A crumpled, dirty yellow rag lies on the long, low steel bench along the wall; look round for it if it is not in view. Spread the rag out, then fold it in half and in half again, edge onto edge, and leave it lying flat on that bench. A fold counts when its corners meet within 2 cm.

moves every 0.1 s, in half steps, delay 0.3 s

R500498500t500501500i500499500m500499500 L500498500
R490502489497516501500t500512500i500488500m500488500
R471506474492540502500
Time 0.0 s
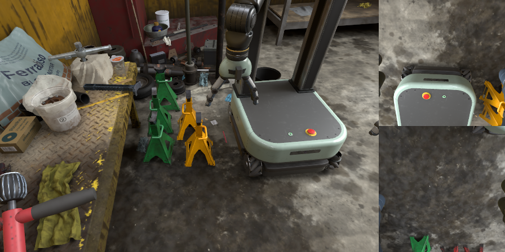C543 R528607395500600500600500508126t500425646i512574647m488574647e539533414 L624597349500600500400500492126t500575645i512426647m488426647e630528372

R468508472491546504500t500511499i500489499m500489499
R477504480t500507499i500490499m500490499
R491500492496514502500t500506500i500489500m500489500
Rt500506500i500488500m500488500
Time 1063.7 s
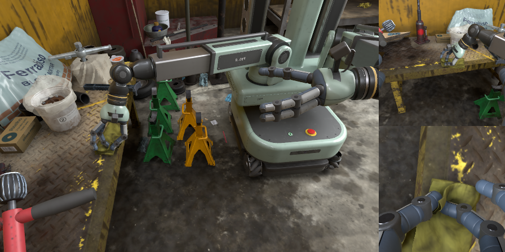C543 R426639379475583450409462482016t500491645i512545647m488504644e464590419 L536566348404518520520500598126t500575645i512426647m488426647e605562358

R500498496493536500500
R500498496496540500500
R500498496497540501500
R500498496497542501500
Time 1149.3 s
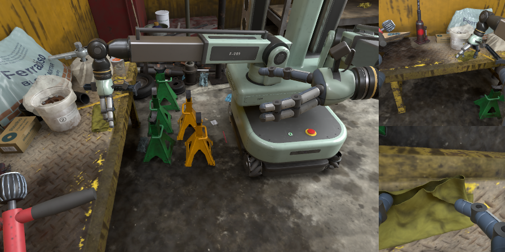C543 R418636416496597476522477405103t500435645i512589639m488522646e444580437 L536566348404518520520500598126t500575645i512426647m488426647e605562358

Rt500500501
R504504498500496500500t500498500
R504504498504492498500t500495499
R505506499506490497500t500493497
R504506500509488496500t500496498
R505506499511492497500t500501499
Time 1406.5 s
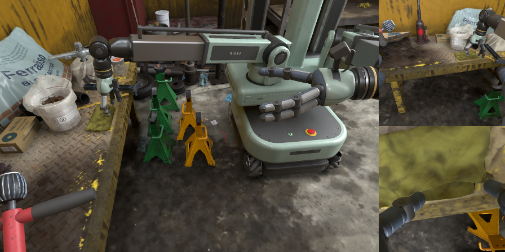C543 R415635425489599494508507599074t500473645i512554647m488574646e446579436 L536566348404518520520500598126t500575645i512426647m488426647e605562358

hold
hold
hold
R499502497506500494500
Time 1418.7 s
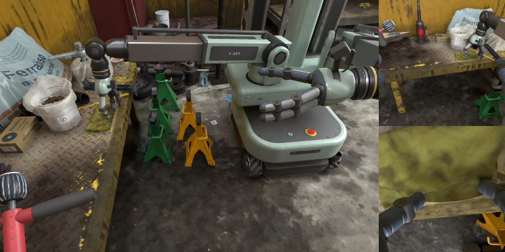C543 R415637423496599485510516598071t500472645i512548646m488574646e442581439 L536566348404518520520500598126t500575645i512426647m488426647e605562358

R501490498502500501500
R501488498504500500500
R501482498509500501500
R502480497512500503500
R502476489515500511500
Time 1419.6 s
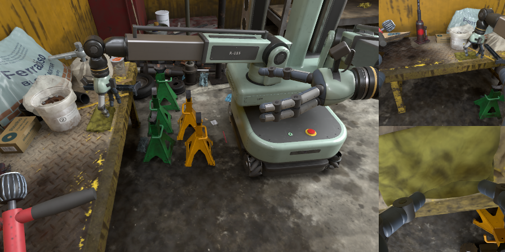C543 R415634423494599490509510599071t500472645i512548646m488574646e443578435 L536566348404518520520500598126t500575645i512426647m488426647e605562358

R501488491
hold
hold
hold
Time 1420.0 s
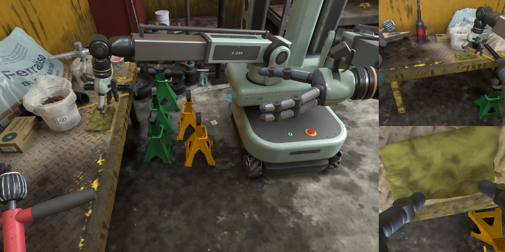C543 R415631420481598498509504599071t500472645i512548646m488574646e450575429 L536566348404518520520500598126t500575645i512426647m488426647e605562358

R501496503503496499500t500480500i500502500m500483501
R501494505504494500500t500465500i500514500m500490500
R502492508506492501500t500461500i500517501m500498500
R502492508506492501500i500516500
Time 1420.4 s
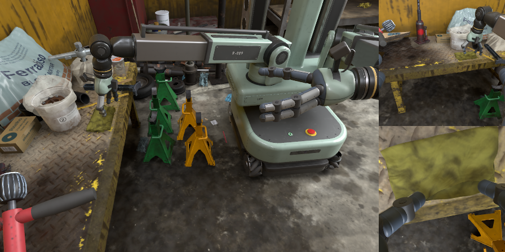C543 R414630420479598499509503600071t500472645i512548646m488574646e450575429 L536566348404518520520500598126t500575645i512426647m488426647e605562358

R502492508509492501500i500511499
R502492508509492501500t500495499i500506499
R502492508507490500500
R502494508506490501500t500499500i500501500
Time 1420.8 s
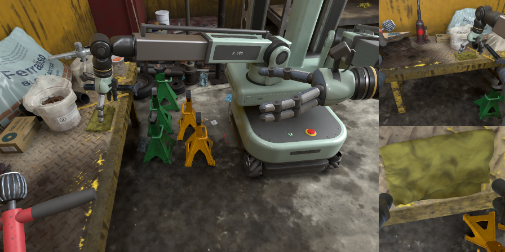C543 R415630421479598501505500600117t500432646i512565647m488568647e451575428 L536566348404518520520500598126t500575645i512426647m488426647e605562358

R503496511506490501500
R503500511506492501500
R501502510507492500500
R502504508509492501500
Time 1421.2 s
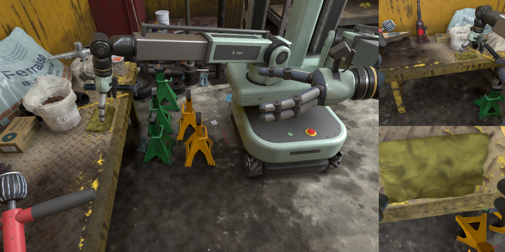C543 R415629422479598504500496600122t500429645i512569646m488569647e451574428 L536566348404518520520500598126t500575645i512426647m488426647e605562358

R502504508509490501500
R502504508509490501500
R502504508506492501500
R502504508506492501500
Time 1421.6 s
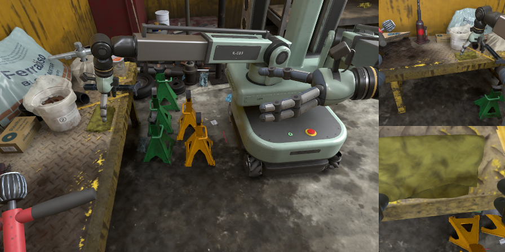C543 R415630424478597507495491599122t500430646i512569646m488569647e451575428 L536566348404518520520500598126t500575645i512426647m488426647e605562358

hold
hold
hold
hold
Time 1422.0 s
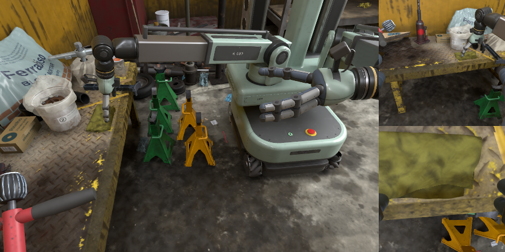C543 R415631426477597510490487599122t500430646i512569646m488569647e452576428 L536566348404518520520500598126t500575645i512426647m488426647e605562358

R501504498503500499500
R501510498
R500514496504500500500
R500514496
R501514494504502500500
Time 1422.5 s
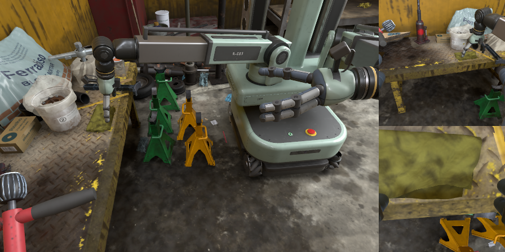C543 R415631426477597511489486598122t500430646i512569646m488569647e452577428 L536566348404518520520500598126t500575645i512426647m488426647e605562358

R500514496504502500500
R501508494
R501504491
R503500488
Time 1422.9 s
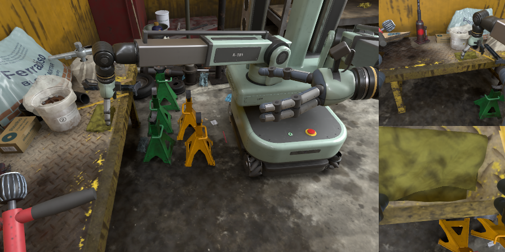C543 R415634425478597514489484598122t500430646i512569646m488569647e452579426 L536566348404518520520500598126t500575645i512426647m488426647e605562358

R503498488
R503498488
R501498487
R501498487
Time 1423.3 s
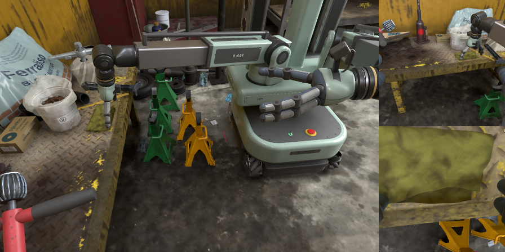C543 R415636424478596515490483598122t500430646i512569646m488569647e452581424 L536566348404518520520500598126t500575645i512426647m488426647e605562358

R501498487
R503496488
R503496488
R503496488
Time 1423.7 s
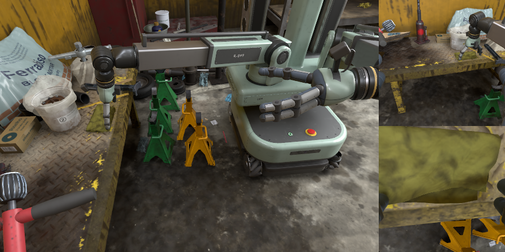C543 R415636421478596515490483598122t500430646i512569646m488569647e452581422 L536566348404518520520500598126t500575645i512426647m488426647e605562358

R500498488
R501498491
hold
hold
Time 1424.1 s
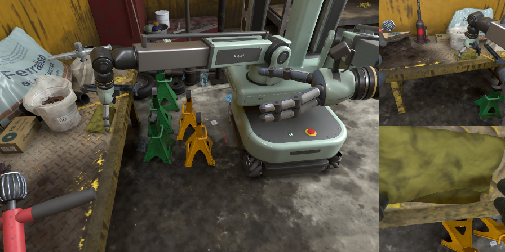C543 R415636419478596515490483598122t500430646i512569646m488569647e452581420 L536566348404518520520500598126t500575645i512426647m488426647e605562358

hold
R502502501
R502504501
R500504500
hold
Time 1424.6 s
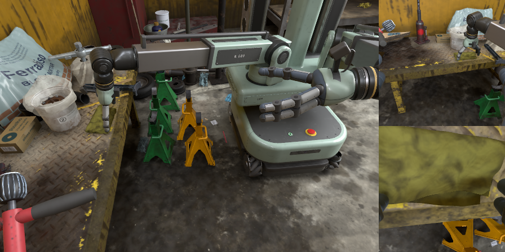C543 R415636418478596515490483598122t500430646i512569646m488569647e452581419 L536566348404518520520500598126t500575645i512426647m488426647e605562358

R501498498
R502492501
R502486501
R500480500
R498472503
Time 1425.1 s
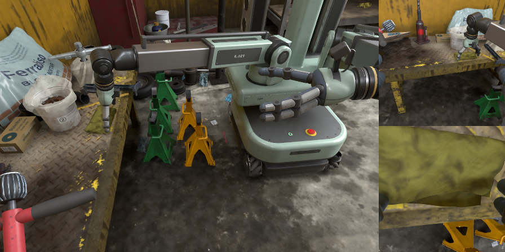C543 R415636418478596514490483598122t500430646i512569646m488569647e452581420 L536566348404518520520500598126t500575645i512426647m488426647e605562358

R495466504497500501500
R497470505
R498482503
hold
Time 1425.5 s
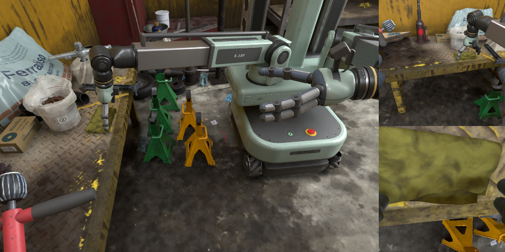C543 R415633419478596514490483598122t500430646i512569646m488569647e452579419 L536566348404518520520500598126t500575645i512426647m488426647e605562358

hold
hold
R506508490502500501500
R511518481504500500500
R511522481
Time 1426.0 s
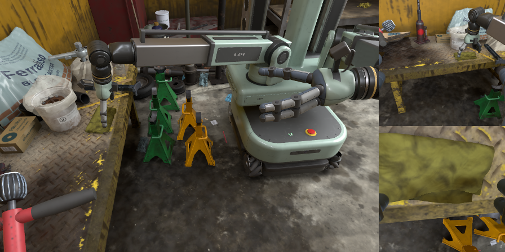C543 R414631419477597513490484598122t500430646i512569646m488569647e451576421 L536566348404518520520500598126t500575645i512426647m488426647e605562358

R507516488
R502510497
R499506497
R498506499
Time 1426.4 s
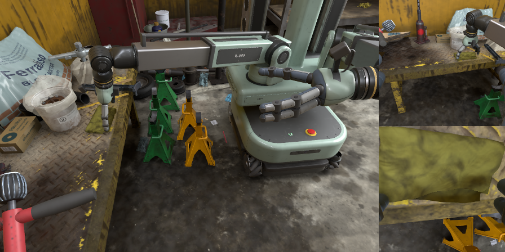C543 R416634417477596515490482598122t500430646i512569646m488569647e452579418 L536566348404518520520500598126t500575645i512426647m488426647e605562358

R498506499
R498506499
R500506500
R499502502
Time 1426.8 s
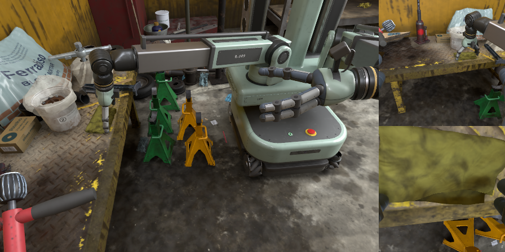C543 R416636416477596515490482598122t500430646i512569646m488569647e452580417 L536566348404518520520500598126t500575645i512426647m488426647e605562358

R500502504
R499502506
R498502508t500501500
R496500507t500502500
